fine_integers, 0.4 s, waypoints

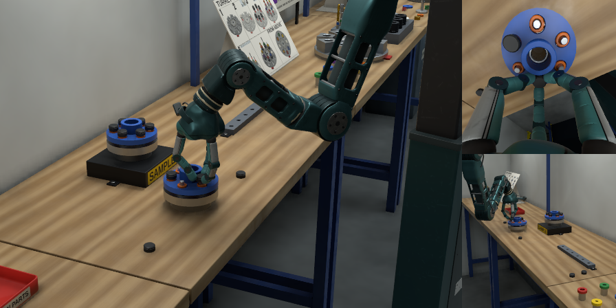R 289 354 85, 0 0 -100, -75 -66 0, 17, tips 0 -16 152, 15 9 152, -15 8 151. Base. Camera -645 1513 760, 55 -74 -39, -80 -60 1
28889,35447,8527,-28600,12978,-66,1728,0,-1616,15196,1542,890,15188,-1460,843,15144,0,0,0

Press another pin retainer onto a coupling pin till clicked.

28848,35352,8260,-28613,12987,-68,287,0,-422,14635,142,-110,14390,-210,43,14495,3,-2,3
